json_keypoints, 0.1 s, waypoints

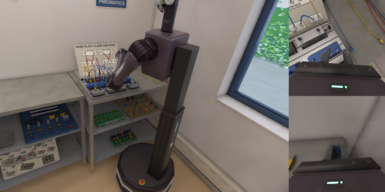R 617 -700 856, 77 -28 -57, -34 -94 0, 23. L 422 -160 976, 34 -47 -82, -82 -58 -1, 40. Base. Camera -458 1032 1612, 43 -75 -51, -82 -56 14
{"right": {"points": [524.7, -666.5, 925.2, 624.3, -679.7, 856.3, 610.0, -719.8, 856.4]}, "left": {"points": [381.4, -104.0, 1074.4, 397.3, -177.3, 976.0, 446.3, -142.5, 976.4]}, "base": [0.0, 0.0, 0.000]}

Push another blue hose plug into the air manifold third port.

{"right": {"points": [523.9, -667.6, 924.8, 620.0, -691.1, 856.1, 613.2, -710.0, 856.0]}, "left": {"points": [381.2, -104.0, 1074.0, 397.5, -177.7, 975.9, 446.3, -142.6, 976.1]}, "base": [-0.3, 0.3, 0.000]}
